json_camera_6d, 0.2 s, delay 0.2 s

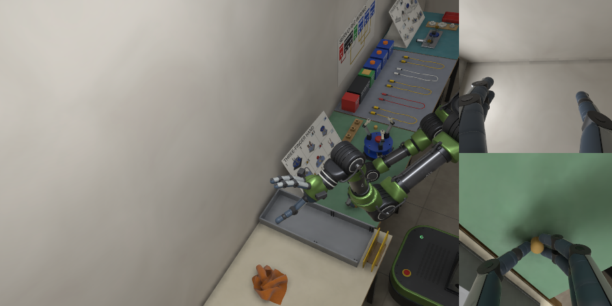R 651 265 2032, 20 66 72, 92 -39 11, 11, tips 0 -14 145, 12 14 147, -12 14 146. L 139 139 1117, -93 32 -21, 13 78 61, 126, tips 0 75 145, 12 -74 147, -12 -74 146. Base. Camera 2592, -20 -66 -72
{"right": {"position": [0.651, 0.265, 2.032], "rotation": [-0.351, -0.640, 0.684, 0.915, -0.389, 0.106], "gripper": 0.011, "thumb": [0.000, -0.014, 0.145], "index": [0.012, 0.014, 0.147], "middle": [-0.012, 0.014, 0.146]}, "left": {"position": [0.139, 0.139, 1.117], "rotation": [-0.354, -0.535, 0.767, 0.131, 0.784, 0.607], "gripper": 0.126, "thumb": [0.000, 0.075, 0.145], "index": [0.012, -0.074, 0.147], "middle": [-0.012, -0.074, 0.146]}, "base": [0.000, 0.000, 0.000]}

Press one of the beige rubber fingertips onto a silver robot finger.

{"right": {"position": [0.653, 0.234, 2.017], "rotation": [-0.351, -0.640, 0.684, 0.915, -0.389, 0.106], "gripper": 0.000, "thumb": [0.000, -0.005, 0.141], "index": [0.012, 0.006, 0.144], "middle": [-0.012, 0.006, 0.143]}, "left": {"position": [0.139, 0.139, 1.117], "rotation": [-0.354, -0.535, 0.767, 0.131, 0.784, 0.607], "gripper": 0.126, "thumb": [0.000, 0.075, 0.145], "index": [0.012, -0.074, 0.147], "middle": [-0.012, -0.075, 0.146]}, "base": [0.000, 0.000, 0.000]}
